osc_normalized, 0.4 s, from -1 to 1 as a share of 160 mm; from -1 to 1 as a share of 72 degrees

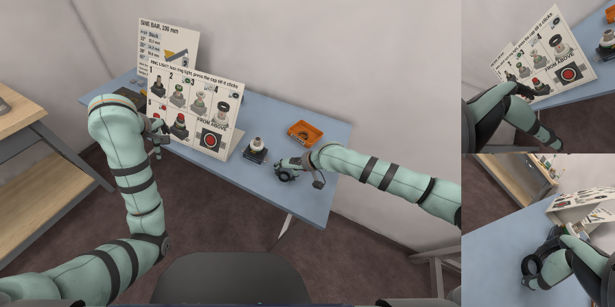R 439 -202 872, 0 0 -100, 53 85 0, 38, tips 13 12 105, 18 63 106, 4 63 105. L 432 193 1064, 0 0 -100, -100 0 0, 81, tips 13 10 103, 18 -89 104, 3 -90 105. Base. Head 0 50. Camera 90 -1 1462, 61 0 -79, 0 -100 0

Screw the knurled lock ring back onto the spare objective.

[-0.001, -0.002, 0.012, 0.000, 0.000, 0.000, 0.45, 0.002, -0.006, 0.004, -0.003, -0.005, -0.001, -0.001, -0.001, 0.002, 0.000, 0.000, 0.000, 0.000, 0.000, 0.000, -1.00, 0.000, 0.000, 0.000, 0.000, 0.000, 0.000, 0.000, 0.000, 0.000, 0.000, 0.000, 0.000, 0.000, 0.000]
